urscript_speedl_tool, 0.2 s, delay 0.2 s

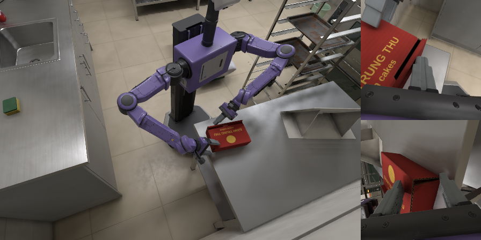R 213 949 401, 80 57 18, -46 78 -43, 68. L 238 925 547, -64 64 -42, -55 0 84, 0. Base. Camera 1802, 3 85 52, 100 -3 0

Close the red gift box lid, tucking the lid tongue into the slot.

speedl(in_tool([0.030, -0.023, 0.009, 0.00, 0.00, -1.04]), a=5) # right
rq_move(42) # right
speedl(in_tool([0.000, 0.000, 0.000, 0.00, 0.00, 0.00]), a=5) # left
rq_move(254) # left
set_base([0.000, 0.000, 0.00])
